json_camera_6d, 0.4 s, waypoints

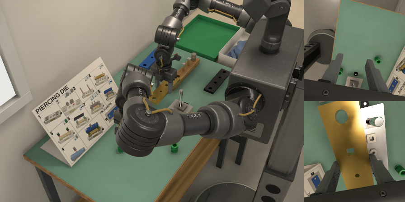R 54 -58 1618, 2 71 70, 83 38 -40, 56. L -68 132 1244, 2 71 70, -83 -38 41, 44. Base. Camera 2119, -2 -71 -70
{"right": {"position": [0.054, -0.058, 1.618], "rotation": [0.555, -0.592, 0.584, 0.831, 0.382, -0.404], "gripper": 0.056}, "left": {"position": [-0.068, 0.132, 1.244], "rotation": [-0.560, 0.589, -0.583, -0.829, -0.380, 0.411], "gripper": 0.044}, "base": [0.000, 0.000, 0.000]}

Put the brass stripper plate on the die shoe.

{"right": {"position": [0.089, -0.027, 1.579], "rotation": [0.563, -0.588, 0.581, 0.827, 0.387, -0.408], "gripper": 0.045}, "left": {"position": [-0.068, 0.132, 1.242], "rotation": [-0.560, 0.589, -0.583, -0.829, -0.381, 0.410], "gripper": 0.044}, "base": [0.000, 0.000, 0.000]}
